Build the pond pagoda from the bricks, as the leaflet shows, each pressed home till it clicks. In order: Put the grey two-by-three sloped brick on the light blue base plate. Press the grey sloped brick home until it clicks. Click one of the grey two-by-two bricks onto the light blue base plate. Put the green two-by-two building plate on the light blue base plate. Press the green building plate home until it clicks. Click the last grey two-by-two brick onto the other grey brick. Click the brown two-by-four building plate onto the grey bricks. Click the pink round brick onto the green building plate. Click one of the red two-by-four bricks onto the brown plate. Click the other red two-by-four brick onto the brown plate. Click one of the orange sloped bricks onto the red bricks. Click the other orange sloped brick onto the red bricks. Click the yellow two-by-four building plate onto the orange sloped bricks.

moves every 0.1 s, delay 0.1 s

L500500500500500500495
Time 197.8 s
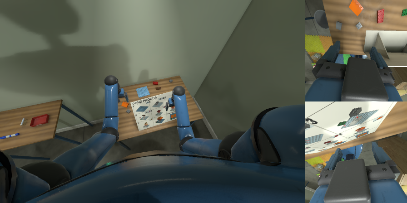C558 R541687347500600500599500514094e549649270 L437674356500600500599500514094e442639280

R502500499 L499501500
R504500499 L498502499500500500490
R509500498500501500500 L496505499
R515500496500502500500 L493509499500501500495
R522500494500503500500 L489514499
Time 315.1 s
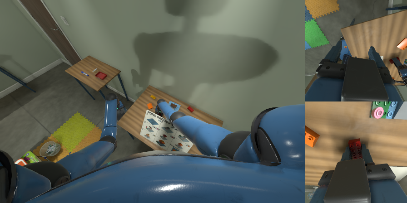C558 R518745360501600500597500474031e536634302 L427708348500600499585500553084e439644270

hold
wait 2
R500497500
R501494501
R502489501
R502485501
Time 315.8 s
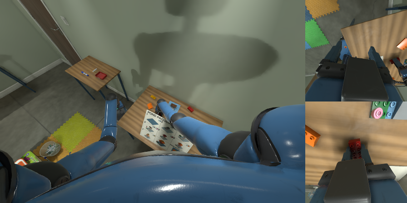C558 R518743361501600500597500474030e536635300 L427708348500600499585500553084e439644270

R504480503500501500500
R508475506500502500500
R513474510499503500500
R518474513499504500500
R521475515500505500500
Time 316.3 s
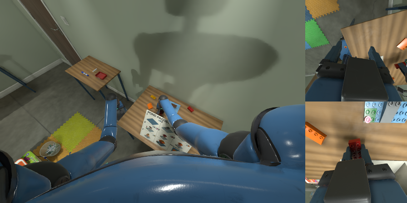C558 R522732363500600500596500471030e540640293 L427708348501600500585500553084e439644270

R523478516500506499500
R525481517500506499500
R527484518500506500500
R528489519500506500500
R528492520500505500500
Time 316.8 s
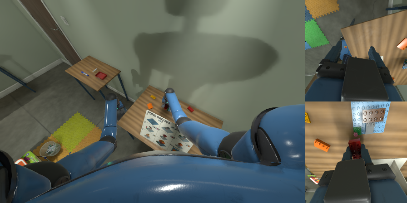C558 R535721372500600500592500461030e545639296 L427708348500600500585500553084e439644270

R527495519500504500500
R524497517500504500500
R519498514500503499500
R514499511501502499500
R510499506
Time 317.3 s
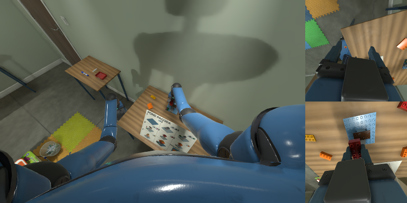C558 R548718382501600499589499454030e550631307 L427708348500600499585500553084e439644270

R506499503500501500500
R503499502
hold
hold
hold
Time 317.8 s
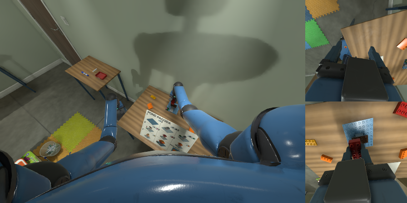C558 R552718384501600500588499453030e551629310 L427708348500600499585500553084e439644270

R500502499e500505498 L500502500e500503500
R500509499e500511498 L500508499e500510500
R500517500e500517500 L500517499e500517500
R500522500e500520501 L500522500e500521500
R500522501e500521500 L500522501e500521500
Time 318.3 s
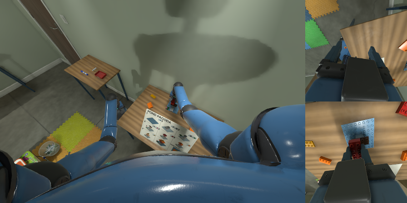C558 R552718384501600500588499453030e551628310 L427708348500600499585500553084e439643270

R500518501e500522498 L500517500e500520500
R500510500 L500510499
R500502499
hold
hold
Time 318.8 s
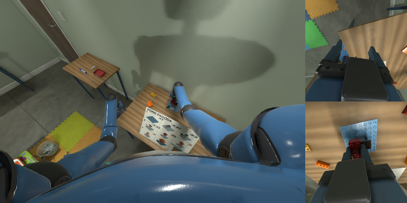C558 R552718384501600500588499453030e551629310 L427708348500600499585500553084e439644270

hold
hold
R500500499
hold
R500501499 L500499500
R500501499
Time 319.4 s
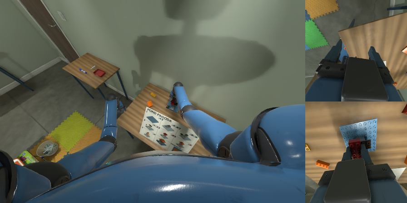C558 R552718384501600500588499453030e551629310 L427708348500600499585500553084e439644270

hold
hold
R500501500
hold
R500501500
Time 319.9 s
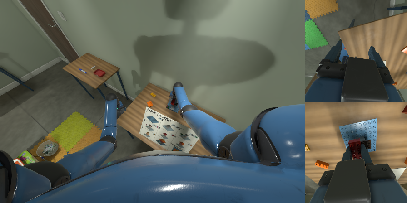C558 R552719384501600500588499453030e551629310 L427708348500600499585500553084e439644270

R500502500
hold
R501502499
hold
hold
hold
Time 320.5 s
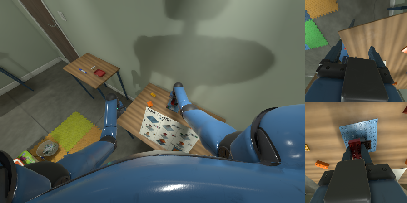C558 R552719384501600500588499453030e551629311 L427708348500600500585500553084e439644270

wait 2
R500503499
R500504499
R501506499
R501508499
R501510499
R501511499
